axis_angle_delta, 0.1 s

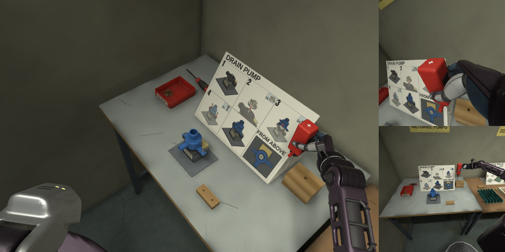R 659 -210 259, 26 78 -57, 95 -31 2, 37, tips 17 15 106, 17 65 106, 3 64 106, -11 63 102, -23 84 88. Base. Camera 85 -197 891, 54 35 -77, 54 -84 0

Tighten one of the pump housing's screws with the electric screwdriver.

position: -1.9 5.3 0.6; rotation: 0.12 0.09 0.99 1.0; gripper: 2.2; thumb: 0.0 2.1 -0.4; index: 0.0 -0.8 -0.1; middle: 0.0 -0.8 -0.2; ring: 0.0 -0.3 -0.1; little: 0.0 0.0 0.0
base: 0.0 0.0 0.0
